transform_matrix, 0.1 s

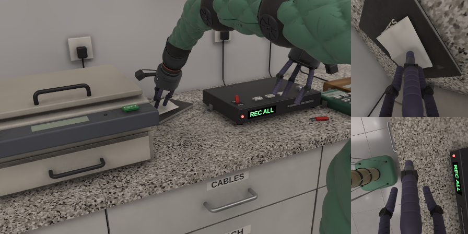R 478 -30 143, 7 43 -90, 93 30 21, 60. L 849 199 50, 48 13 -87, -83 -23 -50, 29. Camera -223 590 454, 85 -36 -38, -40 -91 -4
right matrix: -0.361 0.930 0.068 0.478 0.852 0.299 0.429 -0.030 0.379 0.213 -0.901 0.143; gripper: 0.060
left matrix: 0.264 -0.834 0.484 0.849 -0.964 -0.231 0.129 0.199 0.004 -0.501 -0.865 0.050; gripper: 0.029

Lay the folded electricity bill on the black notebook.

right matrix: -0.361 0.930 0.067 0.478 0.852 0.299 0.429 -0.030 0.379 0.212 -0.901 0.143
left matrix: 0.265 -0.834 0.484 0.847 -0.964 -0.230 0.130 0.179 0.003 -0.502 -0.865 0.054; gripper: 0.030
